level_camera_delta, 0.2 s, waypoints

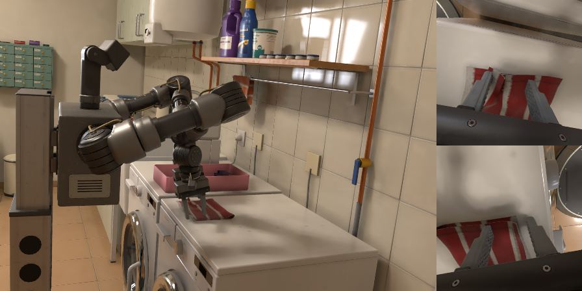R -36 500 1401, 20 98 7, -92 21 -34, 50. L -62 502 1592, 20 98 7, 92 -21 34, 50. Base. Camera 1375, 2 18 98, 100 -8 0

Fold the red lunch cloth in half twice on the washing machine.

R500500500 L496500498 B500500500
